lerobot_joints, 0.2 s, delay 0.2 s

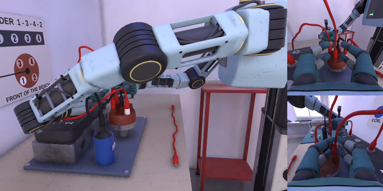R joints 29 22 -42 89 -64 45 -169, 495 72 170, 12 99 -2, 99 -12 1, 4, tips 19 -8 132, 19 12 132, -19 12 130, -19 -14 131. L joints 86 33 -133 42 -156 -106 -33, 505 180 190, -34 -94 -1, -94 34 0, 26, tips 19 21 131, 19 -21 131, -19 -21 131, -19 21 131. Torso joints 709. Base. Camera 201 746 366, 26 -93 -28, -96 -26 -2
{"right_j1.pos": 28.9, "right_j2.pos": 22.2, "right_j3.pos": -41.9, "right_j4.pos": 89.2, "right_j5.pos": -63.5, "right_j6.pos": 45.4, "right_j7.pos": -169.4, "right_grip.pos": 3, "right_thumb_x.pos": 18.6, "right_thumb_y.pos": -7.8, "right_thumb_z.pos": 132.1, "right_index_x.pos": 18.6, "right_index_y.pos": 12.1, "right_index_z.pos": 132.1, "right_middle_x.pos": -18.6, "right_middle_y.pos": 12.5, "right_middle_z.pos": 130.1, "right_ring_x.pos": -18.6, "right_ring_y.pos": -14.3, "right_ring_z.pos": 130.5, "left_j1.pos": 85.6, "left_j2.pos": 32.6, "left_j3.pos": -133.0, "left_j4.pos": 41.8, "left_j5.pos": -156.2, "left_j6.pos": -106.3, "left_j7.pos": -33.0, "left_grip.pos": 23, "left_thumb_x.pos": 18.8, "left_thumb_y.pos": 20.9, "left_thumb_z.pos": 131.1, "left_index_x.pos": 18.6, "left_index_y.pos": -20.8, "left_index_z.pos": 131.3, "left_middle_x.pos": -18.6, "left_middle_y.pos": -20.5, "left_middle_z.pos": 131.1, "left_ring_x.pos": -18.6, "left_ring_y.pos": 20.6, "left_ring_z.pos": 131.0, "t1.pos": 708.5, "forward.pos": 0.0, "left.pos": 0.0, "turn_left.pos": 0.0}

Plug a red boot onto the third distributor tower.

{"right_j1.pos": 29.0, "right_j2.pos": 22.0, "right_j3.pos": -41.8, "right_j4.pos": 89.1, "right_j5.pos": -63.3, "right_j6.pos": 45.4, "right_j7.pos": -169.6, "right_grip.pos": 12, "right_thumb_x.pos": 18.5, "right_thumb_y.pos": -14.9, "right_thumb_z.pos": 130.8, "right_index_x.pos": 18.6, "right_index_y.pos": 14.1, "right_index_z.pos": 131.1, "right_middle_x.pos": -18.6, "right_middle_y.pos": 14.4, "right_middle_z.pos": 131.1, "right_ring_x.pos": -18.6, "right_ring_y.pos": -14.3, "right_ring_z.pos": 131.5, "left_j1.pos": 85.1, "left_j2.pos": 32.3, "left_j3.pos": -132.9, "left_j4.pos": 41.0, "left_j5.pos": -156.0, "left_j6.pos": -106.8, "left_j7.pos": -33.0, "left_grip.pos": 23, "left_thumb_x.pos": 18.8, "left_thumb_y.pos": 21.1, "left_thumb_z.pos": 131.2, "left_index_x.pos": 18.6, "left_index_y.pos": -20.7, "left_index_z.pos": 131.4, "left_middle_x.pos": -18.6, "left_middle_y.pos": -20.4, "left_middle_z.pos": 131.4, "left_ring_x.pos": -18.6, "left_ring_y.pos": 20.5, "left_ring_z.pos": 131.2, "t1.pos": 708.8, "forward.pos": 0.0, "left.pos": 0.2, "turn_left.pos": 0.0}
